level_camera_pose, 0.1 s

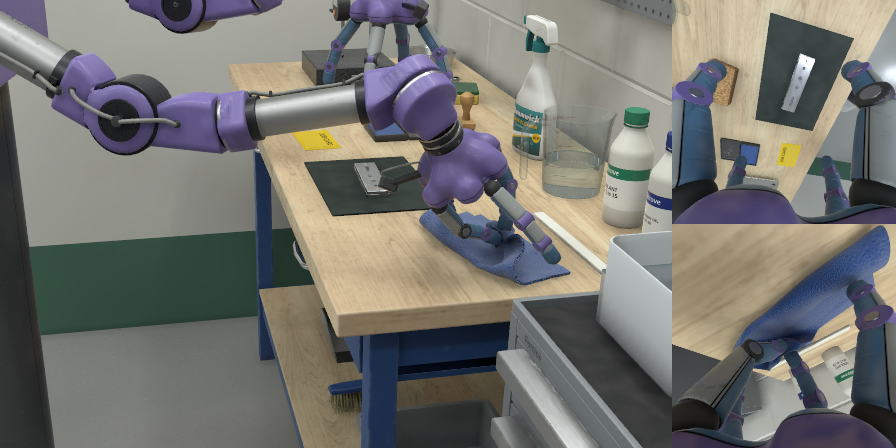R 242 544 1294, 49 84 24, 70 -55 46, 1, tips 0 -7 179, 116 0 177, 1 13 179, -116 0 177. L 94 408 1652, 0 100 0, -34 0 -94, 195, tips 0 110 179, 110 0 179, 0 -110 179, -110 0 179. Camera 1494, 0 38 92, 100 -1 0
R560636574549584524570445546001t500500500i500500500m500500500r500500500 L524602663500600500466500406195t500500500i500500500m500500500r500500500

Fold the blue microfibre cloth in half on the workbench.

R551634576539589522568456558000t500521486m499470480
